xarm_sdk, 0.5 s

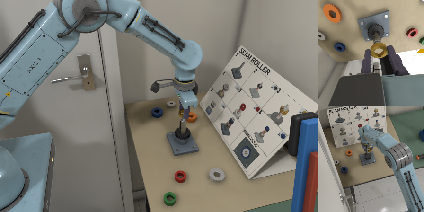R 628 141 150, 0 0 -100, -2 -100 0, 34. Base. Camera 384 -504 668, 20 78 -60, 97 -24 0
arm.set_servo_cartesian([628.2, 140.6, 149.8, 179.9, -0.1, -1.1])
arm.set_gripper_position(400)
base.move(0.0, 0.0, 0.0)

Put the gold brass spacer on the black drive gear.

arm.set_servo_cartesian([628.1, 140.6, 139.6, 179.9, -0.1, -0.6])
arm.set_gripper_position(0)
base.move(0.0, -0.1, 0.0)
